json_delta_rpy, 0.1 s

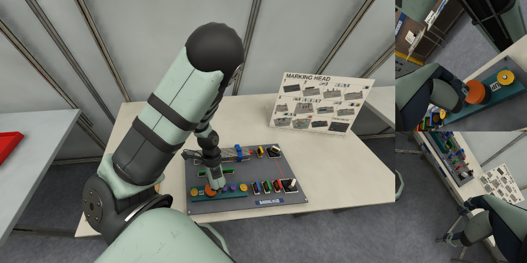R 322 -485 182, 0 0 -100, 57 82 0, 51, tips 12 8 104, 20 71 105, 5 71 105, -8 34 56. L 275 115 102, 0 0 -100, 50 86 0, 0, tips 19 -38 69, 14 -42 105, 5 -36 65, -9 -33 59. Base. Head 40 52. Camera 111 46 654, 47 40 -78, 64 -76 0

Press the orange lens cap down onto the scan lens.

{"left": {"position": {"x": -0.9, "y": 0.0, "z": -3.4}, "thumb": {"thumb_x": -1.0, "thumb_y": 0.0, "thumb_z": 0.2}}}
